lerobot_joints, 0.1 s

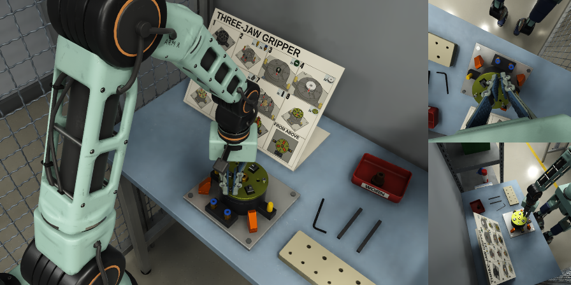R joints -7 19 -3 125 1 36 144, 411 26 106, 0 0 -100, -63 78 0, 8. Torso joints 405. Base. Camera -28 -317 867, 50 45 -74, 67 -74 1
{"j1.pos": -6.7, "j2.pos": 19.0, "j3.pos": -3.0, "j4.pos": 125.1, "j5.pos": 1.3, "j6.pos": 35.9, "j7.pos": 143.8, "grip.pos": 6, "t1.pos": 405.3, "forward.pos": 0.0, "left.pos": 0.0, "turn_left.pos": 0.0}

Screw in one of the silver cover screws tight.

{"j1.pos": -9.3, "j2.pos": 19.6, "j3.pos": -5.5, "j4.pos": 124.7, "j5.pos": 2.9, "j6.pos": 35.9, "j7.pos": 153.6, "grip.pos": 5, "t1.pos": 405.1, "forward.pos": 0.2, "left.pos": -0.1, "turn_left.pos": 0.0}
